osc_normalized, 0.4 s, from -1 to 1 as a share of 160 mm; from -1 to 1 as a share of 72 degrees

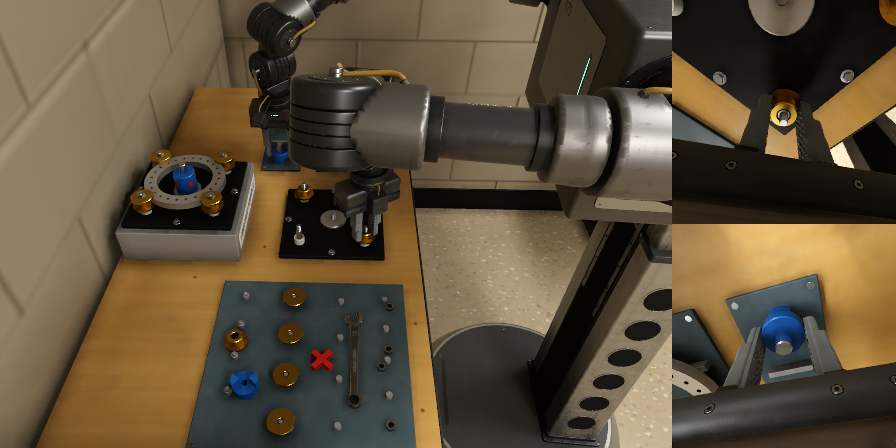R 620 -233 24, 0 0 -100, 100 3 0, 39. L 413 26 36, 0 0 -100, -82 -57 0, 25. Base. Camera 399 752 727, 7 -73 -68, -100 -10 0

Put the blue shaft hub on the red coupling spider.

[0.000, 0.000, 0.000, 0.000, 0.000, 0.000, 1.00, -0.001, -0.002, -0.011, 0.000, 0.000, 0.000, 1.00, 0.000, 0.000, 0.000]
